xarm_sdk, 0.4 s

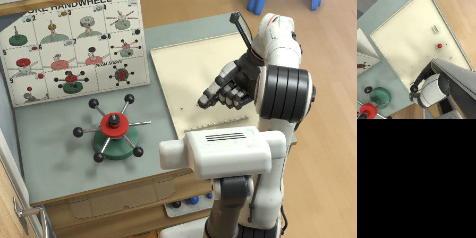R 491 -46 1009, -23 86 -45, 22 -40 -89, 11, tips 22 44 177, 22 90 178, 10 63 89, -14 60 80, -31 59 73. Base. Camera -352 344 2333, 51 -19 -84, -30 -95 3
arm.set_servo_cartesian([491.4, -45.7, 1008.6, -116.7, -5.8, 17.8])
arm.set_gripper_position(68)
arm.move_thumb(21.8, 44.5, 176.6)
arm.move_index(21.5, 90.0, 177.7)
arm.move_middle(9.7, 63.2, 89.1)
arm.move_ring(-14.2, 60.2, 79.9)
arm.move_little(-30.8, 59.0, 72.6)
base.move(0.0, 0.0, 0.0)

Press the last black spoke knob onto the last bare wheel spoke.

arm.set_servo_cartesian([494.6, 22.1, 1014.9, -133.4, -26.5, 43.0])
arm.set_gripper_position(0)
arm.move_thumb(22.1, 54.0, 174.3)
arm.move_index(22.7, 81.1, 175.4)
arm.move_middle(9.6, 62.7, 89.8)
arm.move_ring(-14.6, 59.9, 79.9)
arm.move_little(-30.2, 58.7, 73.2)
base.move(0.1, -0.1, 0.0)
